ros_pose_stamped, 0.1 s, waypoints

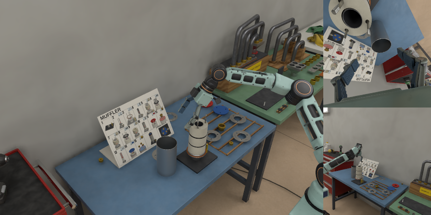R 671 164 311, 30 44 -85, -83 56 0, 119. Base. Camera -68 1009 1144, 60 -57 -57, -69 -73 0
pose: {position: {x: 0.6711, y: 0.1641, z: 0.3111}, orientation: {x: -0.454, y: 0.848, z: 0.128, w: 0.243}}
gripper: {position: 0.1188}
base: {forward: 0.0000, left: 0.0000, turn_left: 0.000}

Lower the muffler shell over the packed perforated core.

pose: {position: {x: 0.6903, y: 0.2323, z: 0.2624}, orientation: {x: -0.361, y: 0.911, z: 0.069, w: 0.185}}
base: {forward: -0.0004, left: 0.0001, turn_left: 0.000}
